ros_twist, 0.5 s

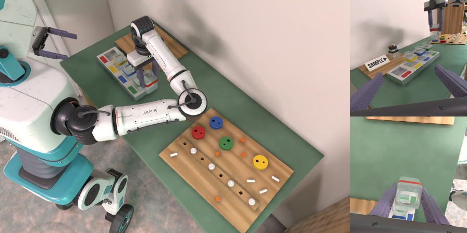R 392 -246 161, -1 0 -100, -91 42 1, 55. L 444 202 119, 33 -92 -21, -94 -34 0, 128. Base. Camera -199 -640 996, 48 23 -84, 43 -90 0

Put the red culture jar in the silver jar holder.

right_twist: {linear: {x: 0.107, y: 0.206, z: 0.004}, angular: {x: -0.01, y: 0.00, z: -0.02}}
right_gripper: {position: 0.049}
left_twist: {linear: {x: 0.000, y: 0.000, z: 0.000}, angular: {x: 0.00, y: 0.00, z: 0.00}}
left_gripper: {position: 0.128}
cmd_vel: {linear: {x: 0.000, y: 0.000}, angular: {z: 0.000}}
